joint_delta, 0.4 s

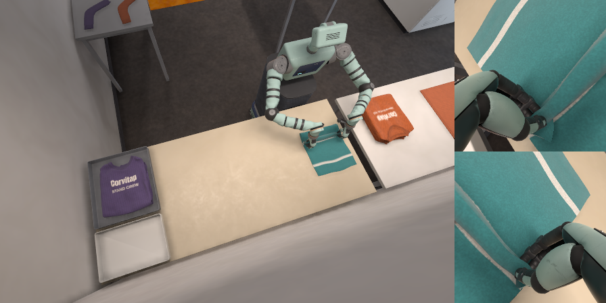R joints 72 40 -54 87 93 -106 85, 561 -111 30, -39 -3 -92, 92 7 -39, 5, tips 14 32 103, 18 51 105, 4 50 105. L joints 69 41 -49 88 92 -109 84, 561 134 29, -38 3 -92, -92 6 39, 5, tips 15 -32 103, 17 -50 105, 4 -50 105. Torso joints 185. Base. Camera 941 -860 1430, -32 12 -94, 29 96 3

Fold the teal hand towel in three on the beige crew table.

R488505506520449529496524t498484502i500507500m500507500 L487504507520449530495521t497511501i501493500m500492501 B500500500
